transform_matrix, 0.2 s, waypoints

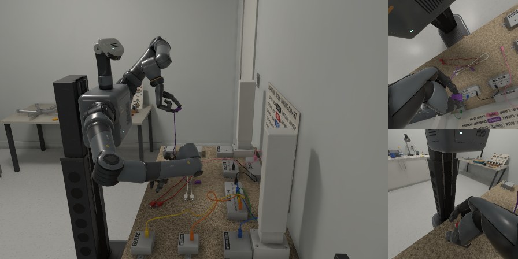R 297 -246 134, -40 -35 -85, -53 84 -10, 11, tips 17 27 123, 25 66 125, 6 44 75, -13 40 66. L 375 -19 421, 86 2 -51, 49 25 84, 4, tips 17 -31 124, 24 -58 125, 6 -45 64, -14 -43 56. Base. Camera 497 -1399 808, -3 94 -34, 100 3 0
right matrix: -0.746 -0.532 -0.400 0.297 -0.412 0.841 -0.350 -0.246 0.523 -0.097 -0.847 0.134; gripper: 0.011; thumb: 0.017 0.027 0.123; index: 0.025 0.066 0.125; middle: 0.006 0.044 0.075; ring: -0.013 0.040 0.066
left matrix: -0.144 0.486 0.862 0.375 0.967 0.252 0.019 -0.019 -0.208 0.837 -0.507 0.421; gripper: 0.004; thumb: 0.017 -0.031 0.124; index: 0.024 -0.058 0.125; middle: 0.006 -0.045 0.064; ring: -0.014 -0.043 0.056
base: 0.000 0.000 0.000

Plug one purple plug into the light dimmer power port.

right matrix: -0.746 -0.532 -0.399 0.298 -0.412 0.841 -0.350 -0.246 0.523 -0.097 -0.847 0.134; ring: -0.013 0.041 0.066
left matrix: -0.140 0.480 0.866 0.368 0.966 0.259 0.012 -0.030 -0.218 0.838 -0.499 0.446; gripper: 0.000; thumb: 0.019 -0.042 0.121; index: 0.023 -0.048 0.121; ring: -0.013 -0.043 0.056
